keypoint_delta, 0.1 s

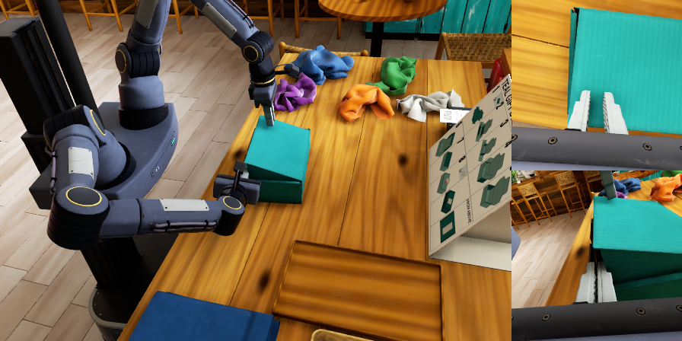R -95 719 885, 13 24 96, 97 16 -18, 2. L -14 673 1068, 9 100 -1, -17 0 -99, 16. Base. Camera 808, -5 63 78, 100 9 0

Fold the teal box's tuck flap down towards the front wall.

R500499501504504498495502500 L499502500 B500500500
